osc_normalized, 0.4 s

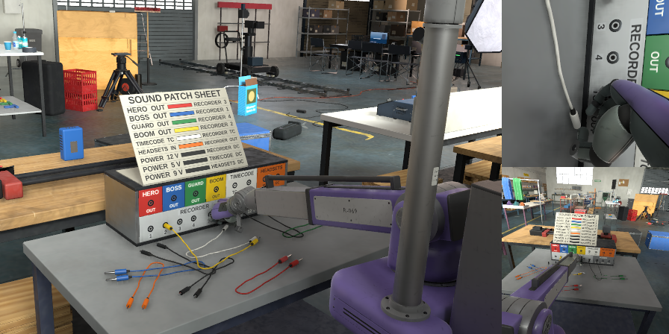R 901 15 19, 47 -53 -71, 75 66 0, 7, tips 17 29 103, 18 67 105, 7 36 87, -8 31 79, -18 32 70. Base. Camera -653 910 751, 81 -52 -28, -53 -85 4

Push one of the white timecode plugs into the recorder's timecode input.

[-0.007, -0.011, -0.045, 0.000, 0.000, 0.000, 0.84, 0.000, 0.000, 0.000, 0.000, 0.000, 0.000, 0.000, 0.000, 0.000, 0.000, 0.000, 0.000, 0.000, 0.000, 0.000, 0.000, 0.000, 0.000]
